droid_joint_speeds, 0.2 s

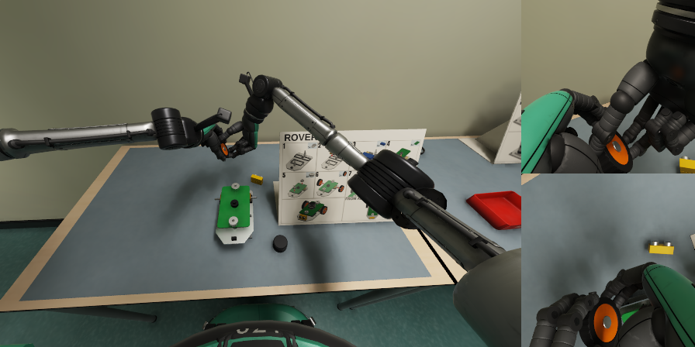R joints 70 7 -53 62 73 -88 104, 550 98 994, -33 83 -46, 37 -33 -87, 49, tips 15 15 124, 24 79 125, 6 79 125, -10 43 56, -22 42 51. L joints 100 52 -105 116 41 -55 96, 548 105 995, 20 -28 -94, -98 -14 -16, 54, tips 15 -12 125, 24 -81 125, 7 -81 125, -10 -40 66, -21 -39 59. Torso joints 287. Base. Head -2 42. Camera 118 -2 1341, 68 -2 -73, -3 -100 0

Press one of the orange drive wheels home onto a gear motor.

[0.00, 0.00, 0.00, 0.00, 0.00, 0.00, 0.00, 0.64, 0.000, 0.000, 0.000, 0.000, 0.000, 0.000, 0.000, 0.000, 0.000, 0.000, 0.000, 0.000, 0.000, 0.000, 0.000, 0.00, 0.00, 0.00, 0.00, 0.00, 0.00, 0.00, 0.60, 0.000, 0.037, 0.000, 0.005, -0.029, 0.000, -0.005, -0.030, 0.001, 0.000, 0.000, 0.000, 0.000, 0.000, 0.000, 0.000, 0.000, 0.000, 0.00, 0.00, 0.00]
